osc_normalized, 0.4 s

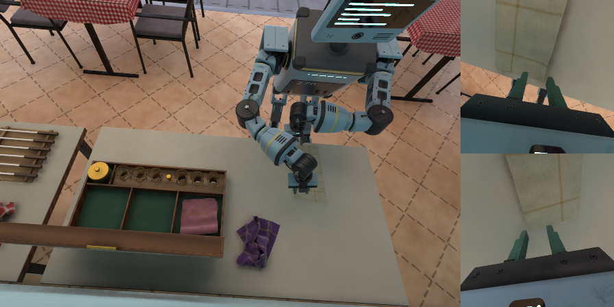R 631 -88 60, 7 24 -97, 0 97 24, 38. L 385 -88 61, 6 24 -97, 0 -97 -24, 38. Base. Camera 1031 -432 1022, -50 3 -86, -5 100 6

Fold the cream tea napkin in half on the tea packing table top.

[0.001, 0.000, 0.166, 0.000, 0.000, 0.000, 0.31, -0.002, 0.000, 0.159, 0.000, 0.000, 0.000, 0.31, 0.000, 0.000, 0.000]
